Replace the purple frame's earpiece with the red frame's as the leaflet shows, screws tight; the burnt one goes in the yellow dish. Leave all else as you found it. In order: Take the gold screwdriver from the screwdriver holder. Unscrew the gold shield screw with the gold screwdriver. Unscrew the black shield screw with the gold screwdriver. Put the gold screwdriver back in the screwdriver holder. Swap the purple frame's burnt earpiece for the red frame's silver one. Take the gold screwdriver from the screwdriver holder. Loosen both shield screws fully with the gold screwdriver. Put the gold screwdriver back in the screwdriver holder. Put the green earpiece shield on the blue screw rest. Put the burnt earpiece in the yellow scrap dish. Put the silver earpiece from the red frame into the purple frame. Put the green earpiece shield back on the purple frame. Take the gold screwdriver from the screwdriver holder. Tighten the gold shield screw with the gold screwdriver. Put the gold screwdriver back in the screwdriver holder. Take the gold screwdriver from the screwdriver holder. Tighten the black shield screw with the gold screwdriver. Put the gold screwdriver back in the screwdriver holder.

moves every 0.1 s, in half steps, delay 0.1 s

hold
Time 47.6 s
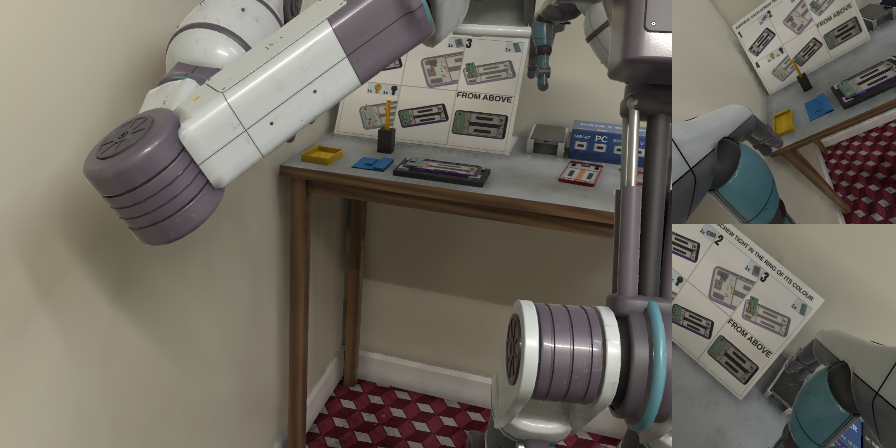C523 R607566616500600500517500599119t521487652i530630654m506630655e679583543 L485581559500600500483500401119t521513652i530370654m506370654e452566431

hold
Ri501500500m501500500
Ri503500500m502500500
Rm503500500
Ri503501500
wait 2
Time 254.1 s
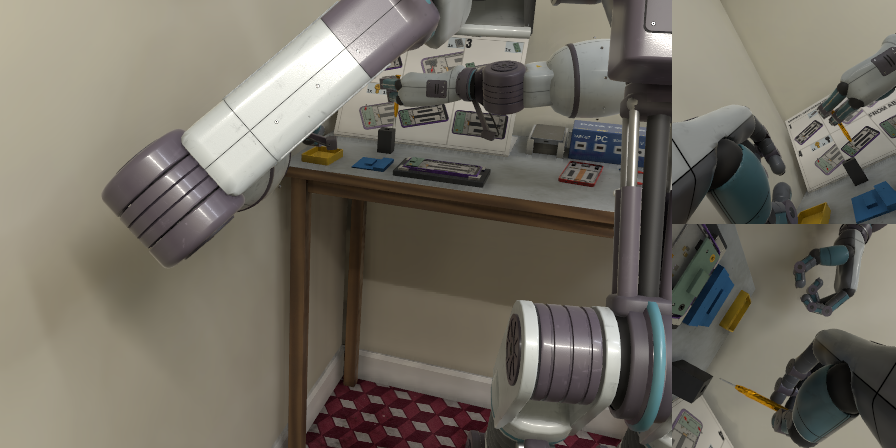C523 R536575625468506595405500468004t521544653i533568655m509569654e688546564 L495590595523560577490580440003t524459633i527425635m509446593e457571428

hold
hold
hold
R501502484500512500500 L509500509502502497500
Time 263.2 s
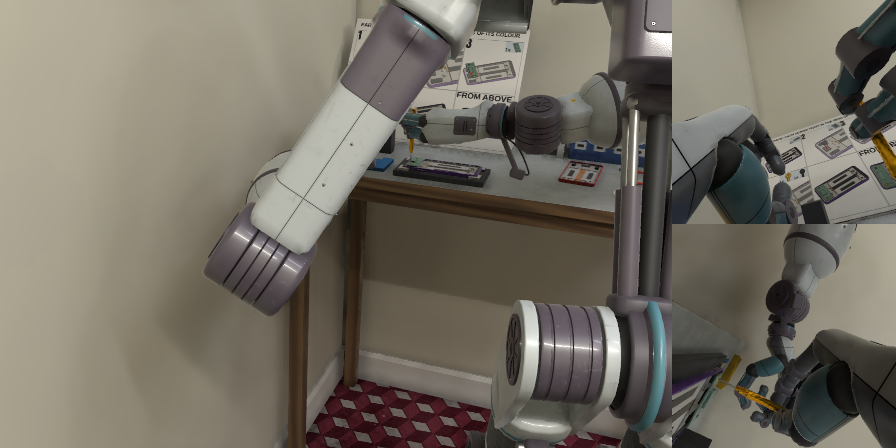C523 R542587595454507588411497454004t521544653i533568655m508569655e700549557 L521594621545536582504591458003t524459633i527425635m509446593e478601456

R505502503500478500500
R502502501500480500500
R502502501498484499500
R499500502500486500500
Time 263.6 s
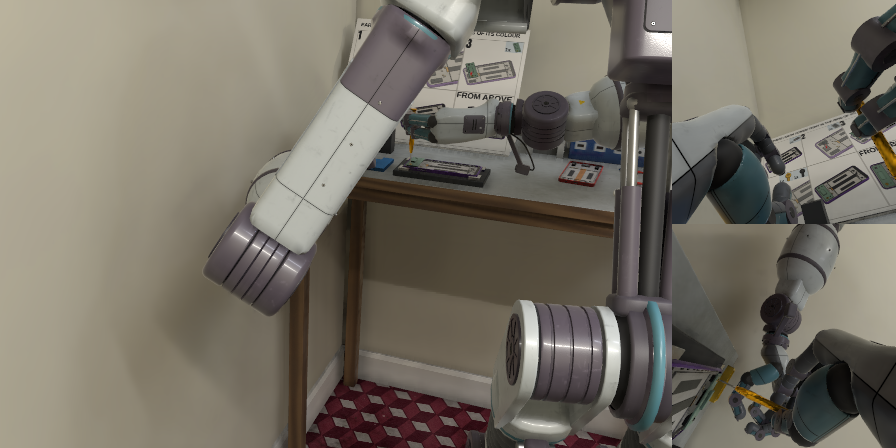C523 R542587595440507580420497440004t521544653i533568655m508569655e705555551 L521594622545536582504591458003t524459633i527425635m509446593e477601456

R500504503500488500500e492628407
R508508506500486500500e478632399
R508504506500482500500
R505504503500478500500e469568449
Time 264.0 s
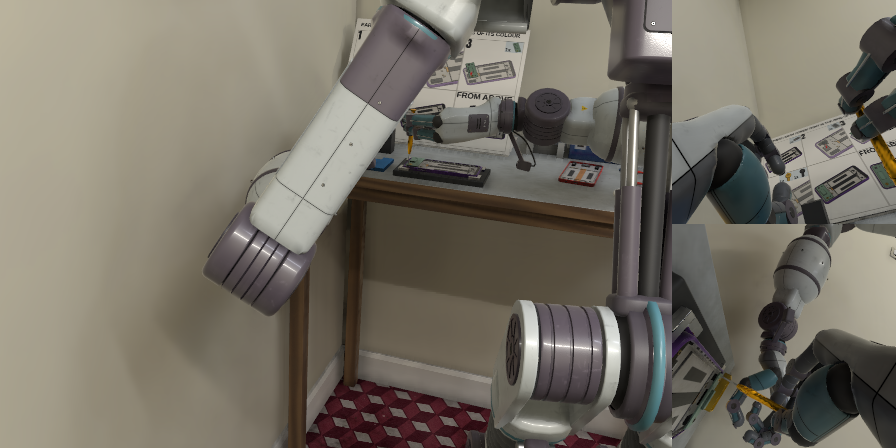C523 R542587595432508573426497432003t522544653i533568655m508568654e703577534 L521594621545536582504591458003t524459633i527425635m509446593e477601456

R498502499500500500500
hold
hold
hold
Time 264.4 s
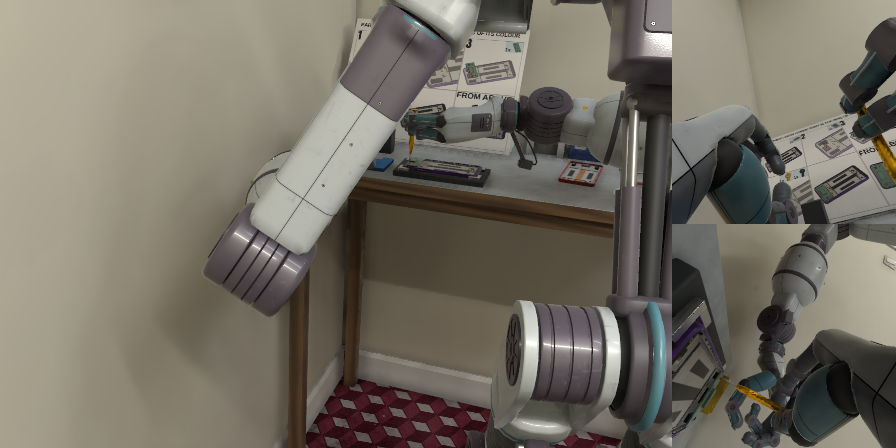C523 R542587596431508571428497430003t522544653i533568655m508568654e703580532 L521594621545536582504591458003t524459633i527425635m509446593e477601456

hold
R500496500
R500492500
R500492500499500502500
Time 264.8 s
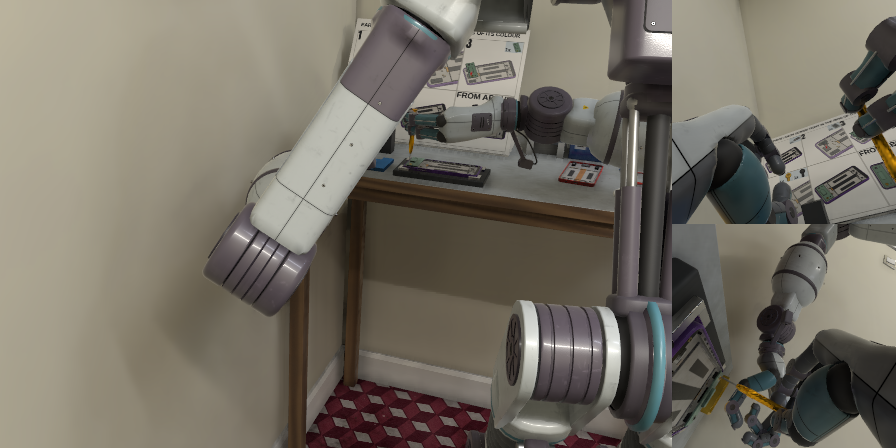C523 R542586596431508572428497431003t522544653i533568655m508568654e703580532 L521594621545536582504591458003t524459633i527425635m509446593e478601456

R501494498
hold
hold
R500500500t502514495
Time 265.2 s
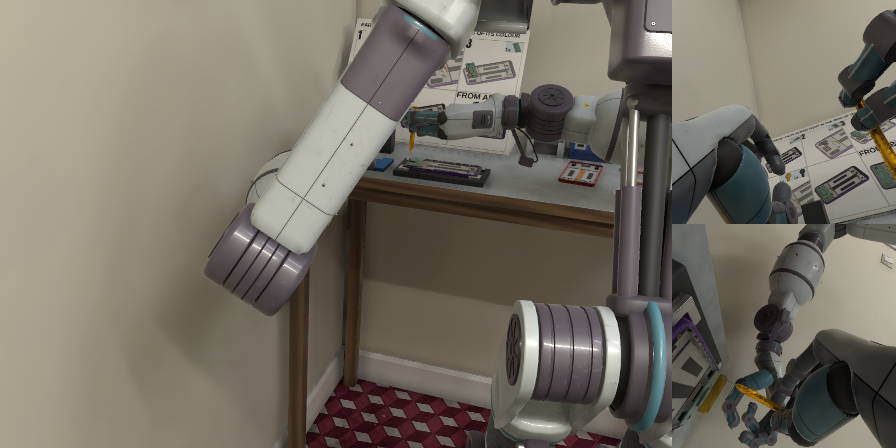C523 R543585595431508571428497431003t522544653i533568655m508568654e703579532 L521594621545536582504591458003t524459633i527425635m509446593e478601456

hold
hold
Re503488509
Re507478517
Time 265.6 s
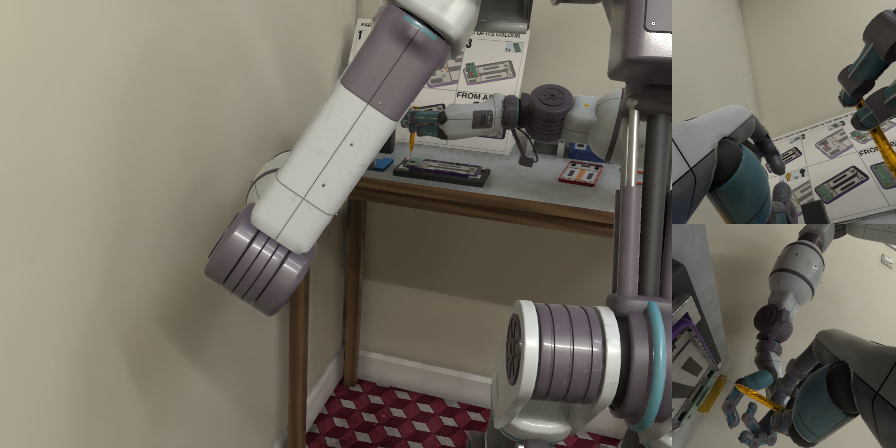C523 R543585595431508571428496431003t522544653i533568655m508568654e703579532 L521594622545536582504591458003t524459633i527425635m509446593e478601456

Re507476517
hold
hold
hold
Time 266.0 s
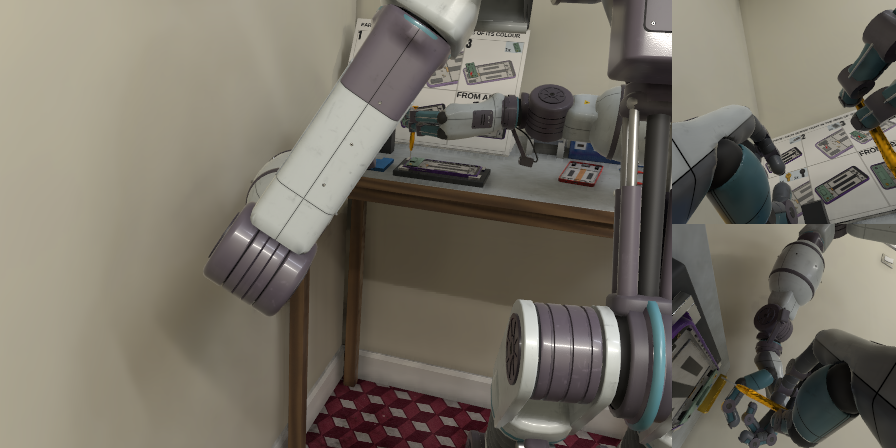C523 R543585595431508572428496431003t522544653i533568655m508568654e705575535 L521594622545536582504591458003t524459633i527425635m509446593e478601456

R500500500500502500500
R498500499500504500500
R498500499500506500500
R498500499500506500500
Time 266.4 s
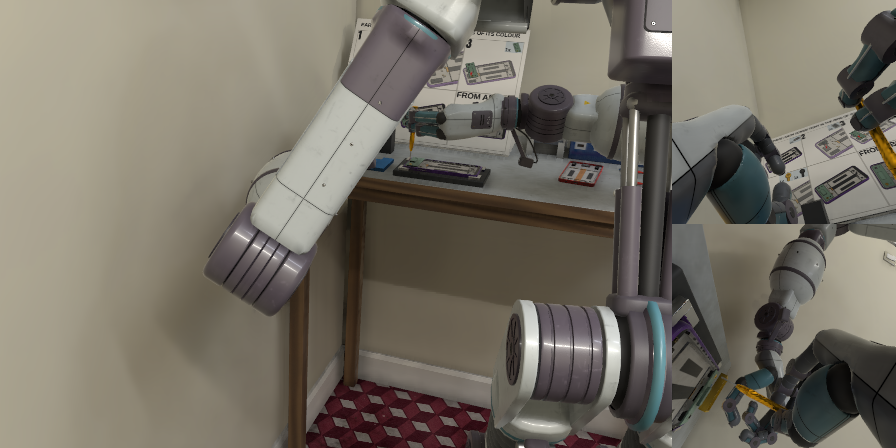C523 R542585595432508573427496432003t522544653i533568655m508568654e705574536 L521594622545536582504591458003t524459633i527425635m509446593e478601456

R498500499500506500500
R500500497500506500500
R500500497500506500500t501514496i499493498
R498500499498506499500
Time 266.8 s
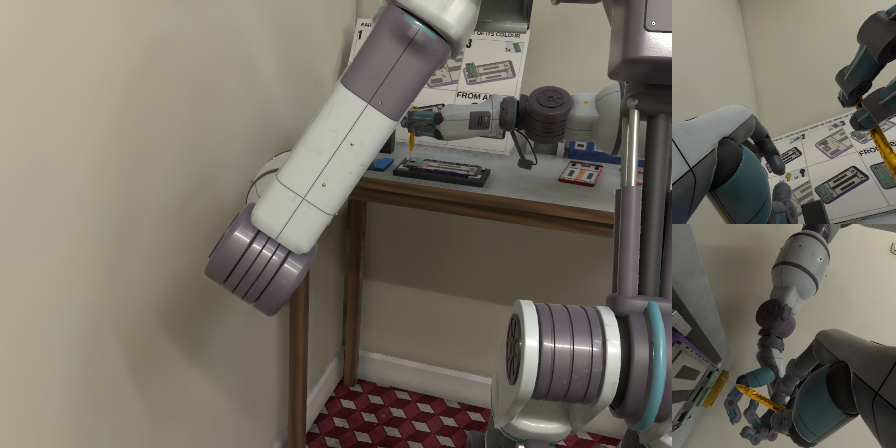C523 R542585595436508576423496436003t522544653i533568655m508568654e706568541 L521594622545536582504591458003t524459633i527425635m509446593e478601456

R498500499498508499500
R498500499501508498500
R497500498500508500500e493456531
R498500499500508500500
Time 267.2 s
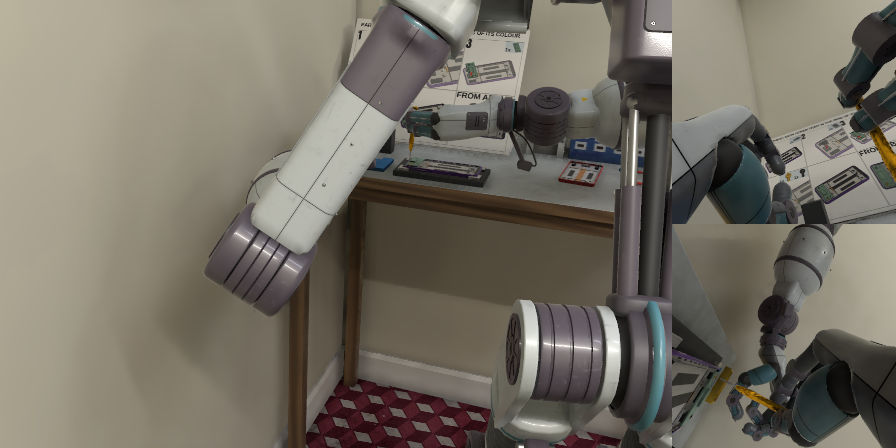C523 R542586595440508580420497440003t521544653i534568655m508568654e706557549 L521594622545536582504591458003t524459633i527425635m509446593e478601456

R500500500500506500500
hold
hold
R498498499500506500500
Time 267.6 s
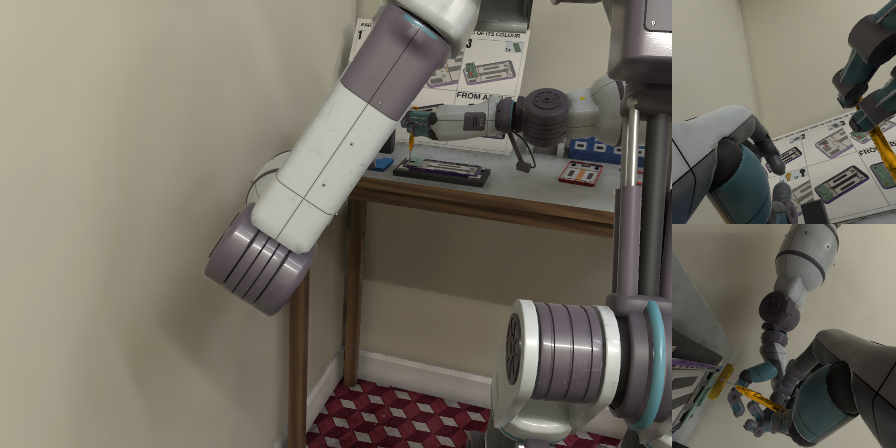C523 R542585595443508582418496443003t521544653i534568655m508568654e705553552 L521594622545536582504591458003t524459633i527425635m509446593e478601456

R497500498500514500500
R494500498500518500500
R495502497500522500500e471476528
R497500498501524498500
